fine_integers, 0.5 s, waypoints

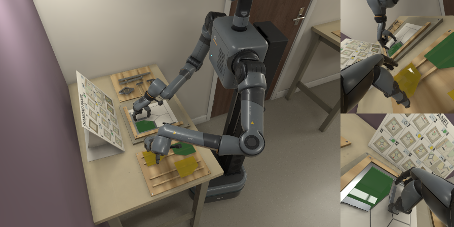R 529 -13 24, 1 0 -100, 100 8 1, 39, tips 16 8 123, 27 83 125, 6 43 72, -13 40 63. L 495 259 49, 11 0 -99, -21 98 -2, 96, tips 17 9 123, 29 -103 124, 6 -104 124, -13 -40 66. Base. Camera 539 942 1061, -12 -67 -73, -98 18 0
52927,-1297,2389,21296,23053,147,3858,1649,818,12343,2684,8301,12505,560,4350,7189,-1317,4021,6343,49471,25943,4919,-3149,30192,-188,9600,1656,940,12295,2875,-10293,12427,560,-10355,12450,-1312,-4034,6639,0,0,0

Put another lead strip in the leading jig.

52863,-1391,2906,20573,22347,1659,3788,1639,867,12344,2730,8331,12506,560,4335,7459,-1327,4032,6608,49449,25948,4935,-3149,30194,-185,9600,1632,983,12286,2842,-10294,12426,560,-10379,12446,-1328,-4022,6587,-5,-1,2
